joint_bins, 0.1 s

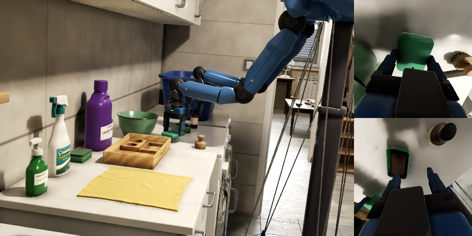R joints -23 27 76 -4 -99 54, 579 -25 101, 10 -4 -99, -53 -85 -2, 71. L joints 4 23 74 0 -96 -106, 573 247 49, 0 0 -100, -98 21 0, 79. Torso joints 780. Base. Camera -174 2042 479, 37 -91 -18, -92 -39 7

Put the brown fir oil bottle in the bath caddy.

129 121 141 126 126 113 191 127 128 129 128 126 134 194 128 128 128 128
